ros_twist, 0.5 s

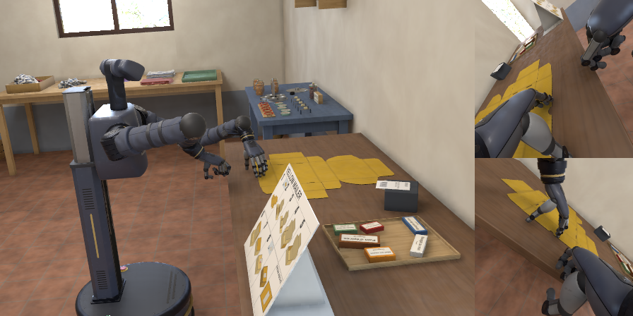R 436 -59 801, 11 0 -99, 99 0 11, 24, tips 17 20 106, 17 74 107, 6 44 75, -10 40 66, -21 39 59. L 587 17 796, 1 -2 -100, -33 94 -2, 96, tips 15 12 123, 21 -106 124, 5 -105 125, -13 -107 122, -28 -104 102. Base. Camera 444 -2010 1517, 4 95 -31, 100 -6 -6

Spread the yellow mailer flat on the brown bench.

right_twist: {linear: {x: 0.024, y: -0.007, z: 0.055}, angular: {x: 0.00, y: 0.00, z: 0.00}}
right_gripper: {position: 0.045}
right_thumb: {thumb_x: -0.002, thumb_y: -0.031, thumb_z: 0.032}
right_index: {index_x: -0.002, index_y: 0.037, index_z: 0.038}
right_middle: {middle_x: 0.000, middle_y: 0.000, middle_z: 0.000}
right_ring: {ring_x: 0.000, ring_y: 0.000, ring_z: 0.000}
right_little: {little_x: 0.000, little_y: 0.000, little_z: 0.000}
left_twist: {linear: {x: 0.002, y: 0.000, z: 0.064}, angular: {x: -0.03, y: -0.02, z: 0.03}}
left_gripper: {position: 0.096}
left_thumb: {thumb_x: 0.000, thumb_y: 0.000, thumb_z: 0.000}
left_index: {index_x: 0.000, index_y: 0.000, index_z: 0.000}
left_middle: {middle_x: -0.001, middle_y: -0.003, middle_z: 0.000}
left_ring: {ring_x: 0.000, ring_y: 0.000, ring_z: 0.000}
left_little: {little_x: 0.000, little_y: 0.000, little_z: 0.000}
cmd_vel: {linear: {x: 0.001, y: 0.000}, angular: {z: 0.000}}
